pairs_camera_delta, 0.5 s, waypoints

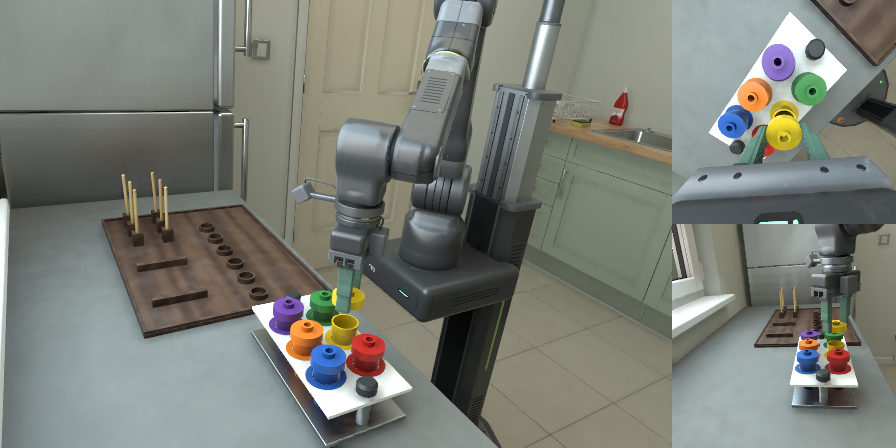R 19 106 748, -10 92 38, 28 -34 90, 47. Base. Camera 523, 9 -92 -39

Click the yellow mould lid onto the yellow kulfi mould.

position x=-4 y=+38 z=+15 grip=-10 | base forward=+0 left=+0 turn_left=+0.0
